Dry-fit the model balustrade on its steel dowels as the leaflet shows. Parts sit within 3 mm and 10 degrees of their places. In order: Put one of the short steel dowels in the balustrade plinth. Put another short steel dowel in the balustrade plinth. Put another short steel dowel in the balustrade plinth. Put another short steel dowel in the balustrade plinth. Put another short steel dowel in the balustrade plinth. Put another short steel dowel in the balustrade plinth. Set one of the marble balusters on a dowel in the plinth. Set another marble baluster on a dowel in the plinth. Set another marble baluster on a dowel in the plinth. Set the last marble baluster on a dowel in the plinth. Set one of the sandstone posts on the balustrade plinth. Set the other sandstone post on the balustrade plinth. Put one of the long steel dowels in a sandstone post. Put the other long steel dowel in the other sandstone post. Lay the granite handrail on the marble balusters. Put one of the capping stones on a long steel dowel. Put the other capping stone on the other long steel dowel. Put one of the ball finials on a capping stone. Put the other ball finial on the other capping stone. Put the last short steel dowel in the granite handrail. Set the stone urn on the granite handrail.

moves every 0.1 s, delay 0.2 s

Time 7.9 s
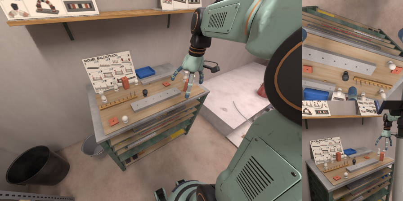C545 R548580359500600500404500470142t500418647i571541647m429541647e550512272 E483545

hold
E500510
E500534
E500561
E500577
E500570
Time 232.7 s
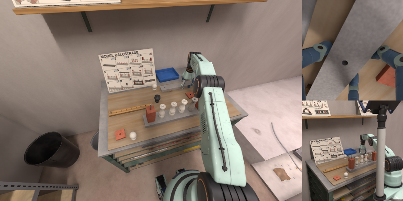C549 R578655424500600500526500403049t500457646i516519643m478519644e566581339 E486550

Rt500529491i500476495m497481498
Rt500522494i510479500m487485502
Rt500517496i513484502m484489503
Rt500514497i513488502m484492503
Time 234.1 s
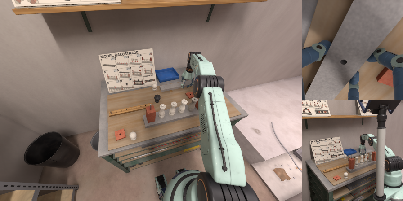C549 R577654424500600500526500403050t500455647i518517644m475517645e566581339 E486550

R500489499i496478493m503481495
R500487499t500531491i495478493
hold
Rm504481494
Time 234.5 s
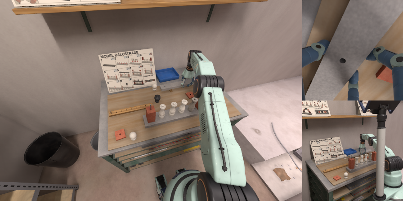C549 R577652424500600499526499404051t500454647i519515645m475516645e565581339 E486550

hold
R500496500
hold
hold
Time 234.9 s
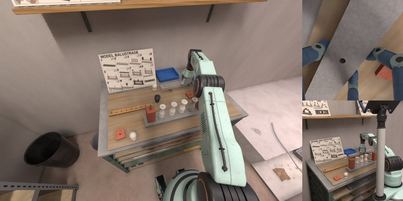C549 R577651424500600499526499404051t500454647i519515645m475515645e565581339 E486550

hold
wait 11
R500494498
R501492496
R502488493
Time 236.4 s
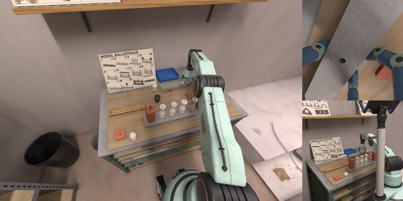C549 R577651424500600499526499404051t500454647i519515645m475515645e565581339 E486550

R502485491502500500500
R503482488
R503479485t500531490m503481495
R503476481
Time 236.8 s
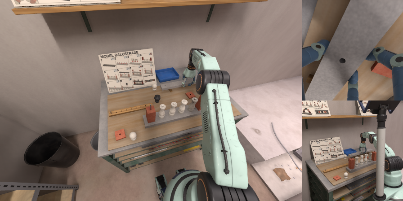C549 R578648421500600500526500404051t500454647i519515645m475515645e565573336 E486550

R503473478501500501500
R502470477t500533489i495478492m504481494
R501468476
R501469476501501500500i495477492m505481494
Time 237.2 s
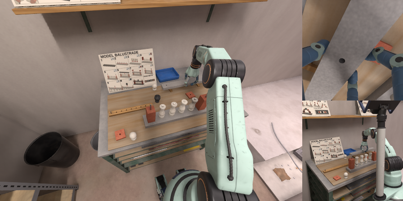C549 R579639413500600501526501404051t500453647i518515645m474515645e565558330 E486550

R501469477
R499469476501500500500
R496469475
R492470475
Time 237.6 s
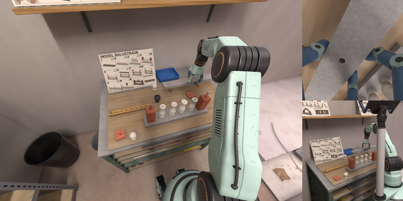C549 R580627403500600502525502403051t500453647i518515645m474515645e564543320 E486550

R488471475501500501500
R484473475
R482475475
R481476476
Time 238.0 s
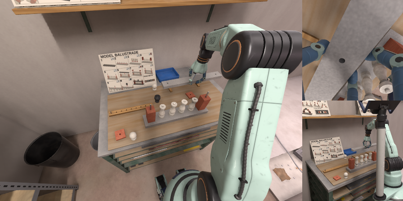C549 R575615391499600503526503403051t500453647i518515645m474514645e560529307 E486550

R481476477
R480477476
R480478475
R481481473i496478493
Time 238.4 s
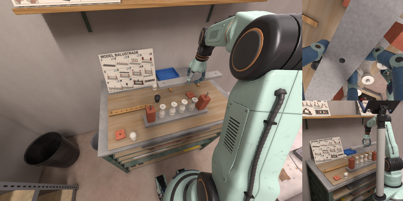C549 R566607381500600503526503403051t500453647i518515645m474515645e556521295 E486550

R482486472
R484491471
R485495470
R486497470
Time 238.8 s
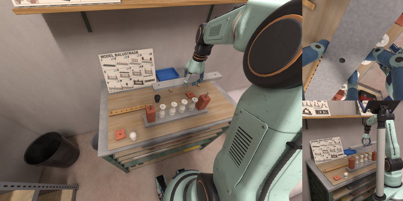C549 R558602369500600503526503403051t500453647i518515645m474515645e553515284 E486550

R486498470
R487498472m504482495
R488498474
R491499479
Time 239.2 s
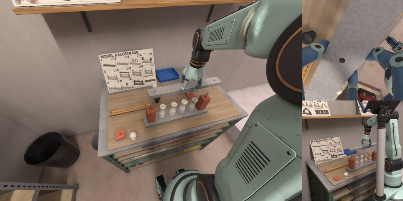C549 R552603357500600503526503403051t500454647i519515645m474515645e552512272 E486550

R493501484
R496504491
R498506496t500532490i497479493
R499504499
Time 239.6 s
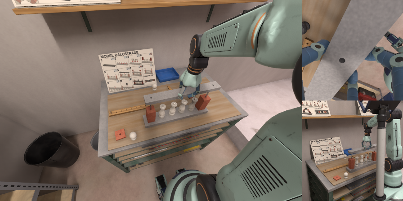C549 R549605350500600503526503403051t500454647i519515645m474515645e552510267 E486550

R500501500
hold
R500497499
hold
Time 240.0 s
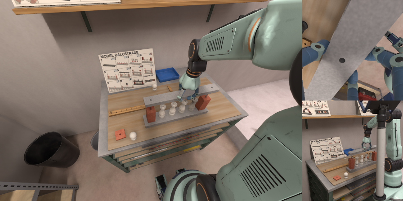C549 R549608350499600503526503403051t500454647i519515645m474515645e551511268 E486550

hold
R499497500500500500500
R499498499
R499498499499499501500
R499498499499499501500
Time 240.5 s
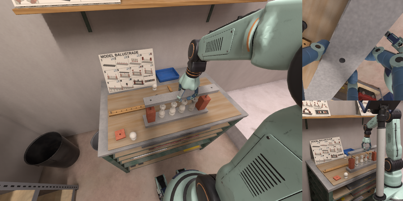C549 R549608350500600502526502403051t500454647i519515645m474515645e551511269 E486550

R500498499
R500498499500499500500
hold
hold
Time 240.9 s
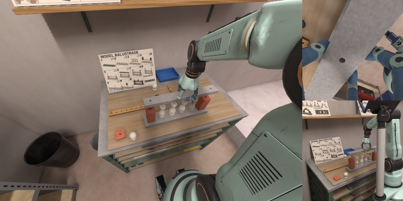C549 R548609349499600500527500404051t500454647i519515645m474515645e551511269 E486550

R500496499
hold
hold
hold
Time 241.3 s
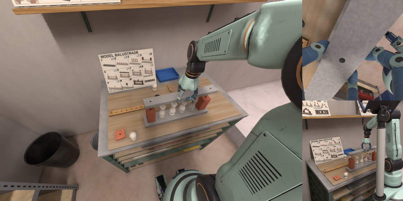C549 R548610349499600500527500404051t500454647i519515645m474515645e551511270 E486550

R500497500
R500498499500501501500
R500500499
R500500500
R500500500
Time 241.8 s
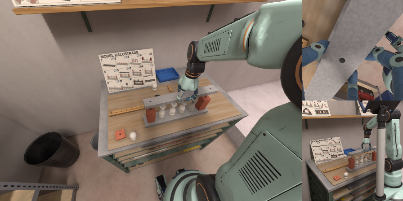C549 R548610349499600499527500404051t500454647i519515645m474515645e551511270 E486550

R500500499
R500500499
R500499500
hold
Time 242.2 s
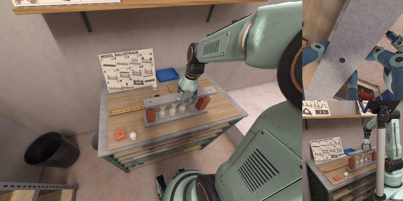C549 R548612349499600499527500404051t500454647i519515645m474515645e551511271 E486550

hold
R500496499
hold
hold
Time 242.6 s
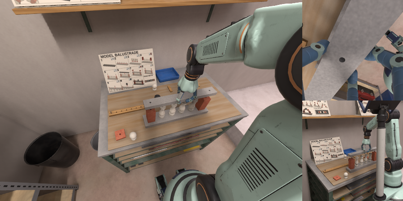C549 R548613349499600499527500404051t500453647i519515645m474515645e551511272 E486550

hold
R501497499
R501499499502499500500
R501501499503499500500
R501501499
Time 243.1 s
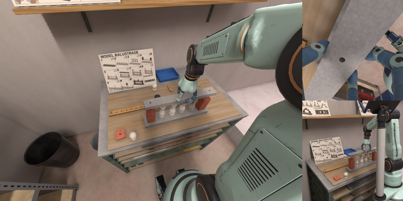C549 R549613349499600500527500404051t500453647i519515645m474515645e551511271 E486550

R501502499502500501500
R500503499
R500504499
R500504499
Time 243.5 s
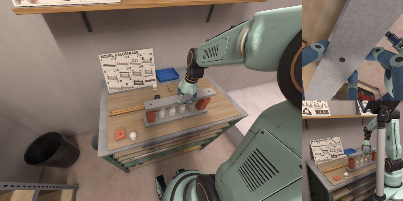C549 R549616349498600502527502404051t500453647i519515645m474515645e551511271 E486550

R500503500
R500501500
R500499500
hold
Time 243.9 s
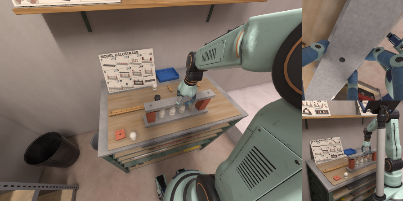C549 R549619349498600502527502404051t500453647i519515645m474515645e551512273 E486550

hold
R500497500
R499498501
R499499501
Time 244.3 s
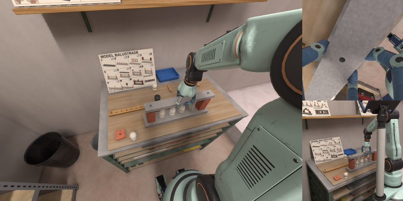C549 R549619349498600502527502404051t500453647i519515645m474515645e551512273 E486550

R500499500
R500499499
R500499499
R500500500
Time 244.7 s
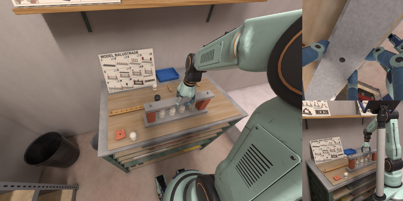C549 R549621349498600502527502404051t500454647i519515645m474515645e551512274 E486550

R500499500
R500499500
R500499500
hold
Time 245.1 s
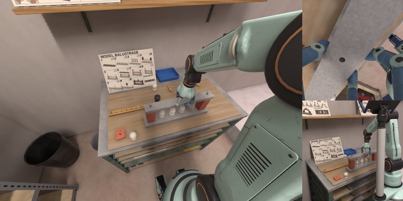C549 R549622349498600502527502404051t500454647i519515645m474515645e551512275 E486550

R500498500500500500500
hold
hold
R500502500500500500500t500517497i498490498m504494498
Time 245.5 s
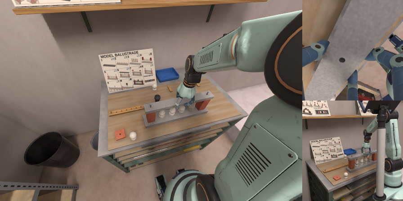C549 R549622350498600502527502404051t500454647i519515645m474515645e551512275 E486550

Rt500499500i499500500m501500500
Rt500498500i502501500m498501500
Rt500496500i504501500m495501500
Rt500491500i517507501m484507501
Rt500488500i527511501m480510501
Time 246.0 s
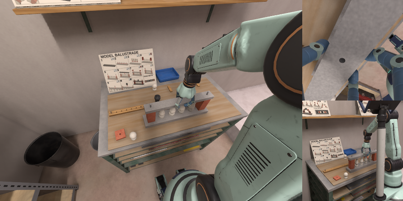C549 R549622350498600502527502404054t500451647i519517645m474517645e551512275 E486550

Rt500494500i523509501m485508501
Rt500502500i512504500m494504500
Rt500508500i503500500
Rt500507500
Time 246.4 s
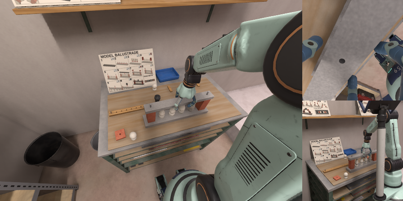C549 R549623350498600502527502404089t500441647i541525646m457525647e551512276 E486550

hold
Rt500502500
hold
R500498500
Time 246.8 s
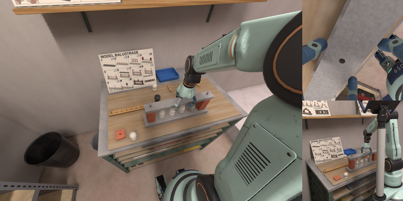C549 R549623350498600502527502404086t500449647i544526646m456525647e551512276 E486550

R500494500
R500487500499500499500
R500479500
R504477507499500499500
R512482517499499499500
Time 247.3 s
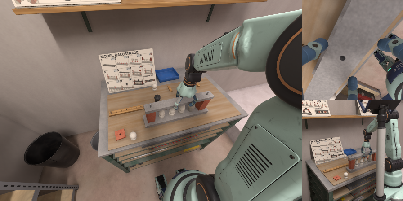C549 R549620350499600501527502404086t500449647i544526646m456526647e551512274 E486550

R520490528499498499500t500499500i501500500
R526497537499498500500
R529500542500498500500m499500500
R531501543500497500500t500499500
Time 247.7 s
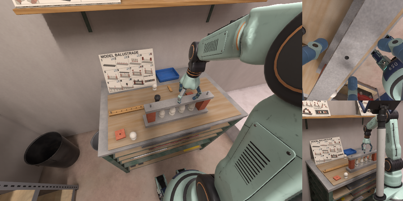C549 R553612356500600500529500404086t500449647i544526646m456526647e552513277 E486550

R531501542t500499500i501501500m499501500
R531500542501498499500
R531504542501497499500t500499500m499501500
R529510541
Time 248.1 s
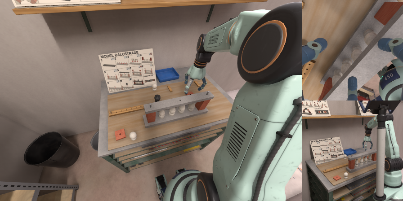C549 R566612374499600499532499405087t500448647i544526646m455526647e556520294 E486550

R525521536501498500500
R520534528
R515542521
R511546516
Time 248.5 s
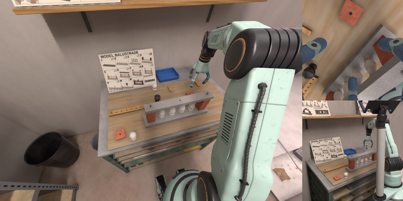C549 R579616392500600499535499406089t500448647i545526646m455526647e562532310 E486550

R507545512
R505542508
R503536505
R501531502
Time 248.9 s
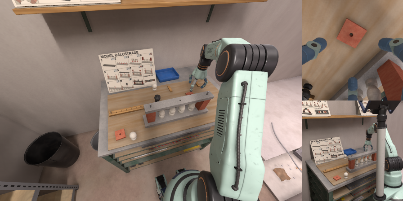C549 R584635399500600499536499407089t500448647i545526646m455526647e566543320 E486550

R500523500
R499516499
R499510499
hold
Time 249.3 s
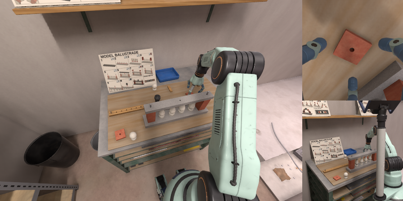C549 R585649401500600500536500407089t500448647i545526646m455526647e567549324 E486550

hold
hold
R500502500
R500505499t500501500i499499500m501499500
R499507499t500505500i493496500m507496500
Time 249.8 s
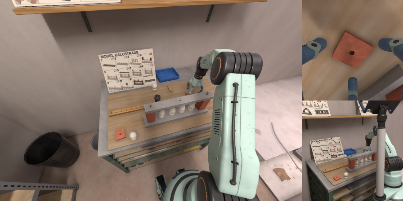C549 R585651400500600500536500407089t500448647i545526646m455526647e567549325 E486550

R499508499t500503500i497498500m503498500
R499509498t500510499i488493499m512493499
R499509498t500501500i501500500m499500500
R500508499m498501500
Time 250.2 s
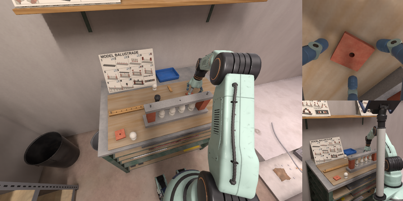C549 R585654400500600500536500407080t500451647i541524646m459524647e567550325 E486550

R500506499i505503501
Rm498501500
R500502500
hold
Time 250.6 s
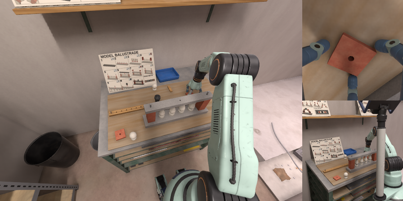C549 R585657400500600500536500407078t500452647i541523646m460523646e567551326 E486550

Rm498501501
Rt500505500i496498500m504498500
hold
R500503501t500505500
R500503502t500505500i496498500m504498500
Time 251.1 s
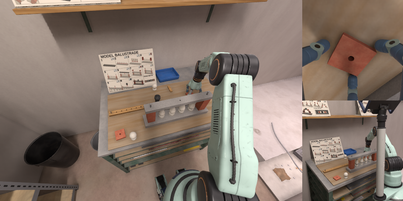C549 R585657400500600500536500407076t500455647i540523646m460523646e567551326 E486550

Rt500505500i496498500
Rt500505500
Rt500505500i500499500m500499500
Rt500502500
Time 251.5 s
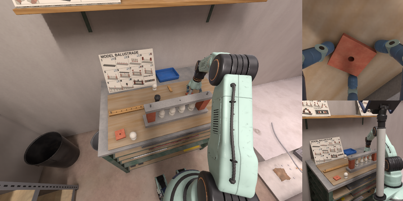C549 R585657400500600500536500407072t500460647i540523646m460523646e567552327 E486550

Rt500503499i496497500m505497500
Rt500505498i491494499m509494499
Rt500508498i488492498m512493498
hold
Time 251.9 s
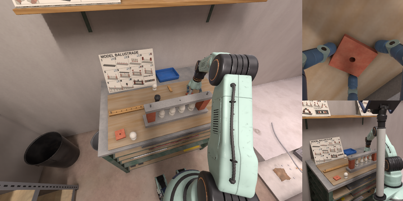C549 R585657400500600500536500407069t500464646i539523646m461523646e567552327 E486550

Rt500507499i490494499m510494499
Ri489494499m510494499
Rt500506499m511494499
Ri489494498m511494498
hold
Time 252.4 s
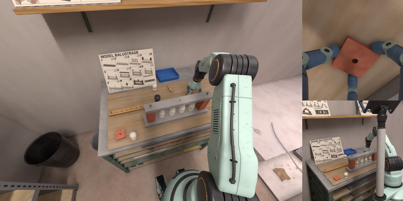C549 R585657400500600500536500407058t500469646i535520646m465520646e567552327 E486550

Rm511495498
R499500501
R499496500
R499490500
R500483500
R500478498
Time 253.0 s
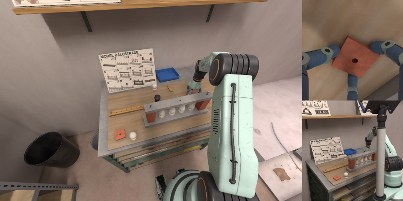C549 R584656400500600500536500407058t500469646i535519646m465520646e567551326 E486550

R501474496500501500500
R502469494500502500500i488496498
R502463493500503500500
R502460492
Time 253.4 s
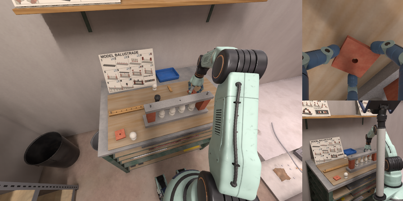C549 R585646399500600500535500406058t500469646i535519646m465520646e567547323 E486550

R502460491499502500500
R502459490499503500500
R502458489499503500500
R502459488500503500500
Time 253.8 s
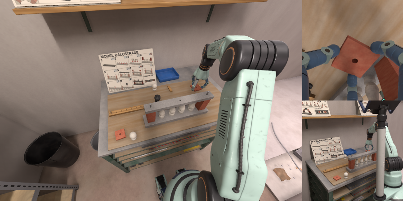C549 R586626394500600500530500405058t500469646i534520646m465519646e566536314 E486550

R502462486
R503467478499502500500m511497498
R504475471
R505486467
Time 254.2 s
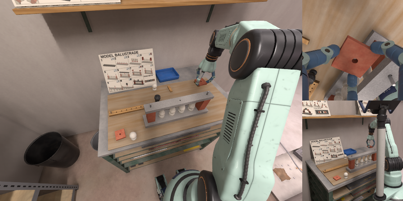C549 R586612389500600501528501404058t500469646i534520646m465519646e565530308 E486550

R506495466
R506499467
R505500471
R504503479
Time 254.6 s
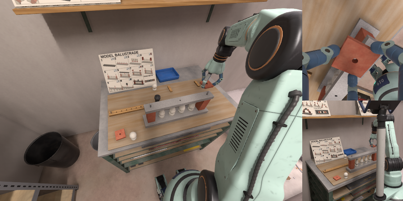C549 R589606375500600500527500404058t500469646i534520646m465520646e563522296 E486550

R503507488
R502508495
R501507499
R500504500
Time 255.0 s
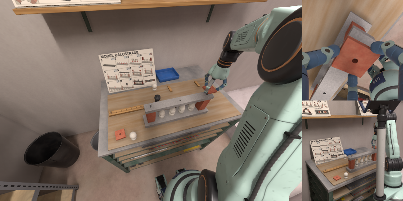C549 R590609367500600500527500404058t500469646i534520646m465520646e562518289 E486550

hold
Rt500504499i488497497m512497498
hold
R500500500500501500500
R499501500m512496497
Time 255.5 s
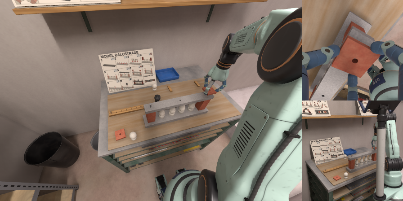C549 R590610367500600500527500404058t500469646i534520646m465520646e562518290 E486550

R499502500
R499503499
R500504499i488496497
R500504500
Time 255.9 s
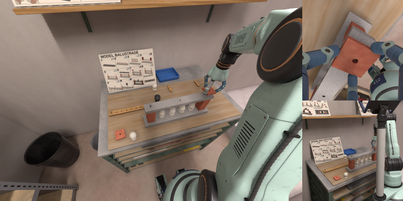C549 R590611367500600500526500403058t500469646i534520646m465520646e562518290 E486550

R500504501
hold
hold
Rm512497498
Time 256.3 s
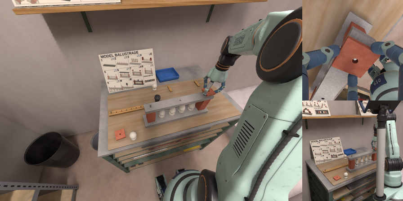C549 R590612367500600500526500403058t500469646i534520646m465520646e562519290 E486550

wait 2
R500502499m513497497
R500505499
R501507500
R501507500m512497497
